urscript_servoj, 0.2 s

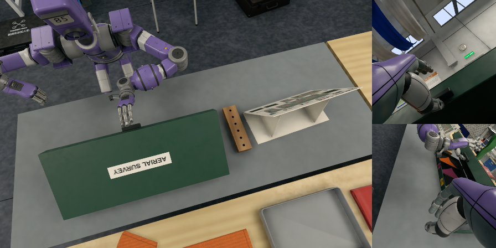R joints 120 86 -43 123 127 -88 -17, 358 -257 213, 0 0 -100, 42 91 0, 18, tips 15 30 124, 21 63 125, 4 63 125, -13 63 122. L joints 123 49 -91 129 -22 -81 94, 617 115 234, 95 0 -33, -33 0 -95, 75, tips 15 -26 125, 23 -111 122, 4 -121 124, -15 -124 115. Torso joints 255. Base. Camera 991 280 1022, -37 8 -93, 27 96 -2
servoj([2.1006, 1.4959, -0.7502, 2.1425, 2.2105, -1.5392, -0.2983]) # right
rq_move(208) # right
set_thumb([0.015, 0.030, 0.124]) # right
set_index([0.021, 0.063, 0.125]) # right
set_middle([0.004, 0.063, 0.125]) # right
set_ring([-0.013, 0.063, 0.122]) # right
servoj([2.1546, 0.8589, -1.5915, 2.2584, -0.3924, -1.4138, 1.6492]) # left
rq_move(55) # left
set_thumb([0.015, -0.026, 0.125]) # left
set_index([0.023, -0.111, 0.122]) # left
set_middle([0.004, -0.121, 0.124]) # left
set_ring([-0.015, -0.124, 0.115]) # left
set_torso([0.255])
set_base([0.000, 0.000, 0.0000])

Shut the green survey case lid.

set_thumb([0.015, 0.030, 0.125]) # right
set_index([0.021, 0.064, 0.126]) # right
servoj([2.1537, 0.8577, -1.5913, 2.2540, -0.3941, -1.4110, 1.6504]) # left
rq_move(89) # left
set_thumb([0.015, -0.031, 0.125]) # left
set_index([0.023, -0.113, 0.121]) # left
set_middle([0.004, -0.126, 0.122]) # left
set_ring([-0.015, -0.129, 0.112]) # left
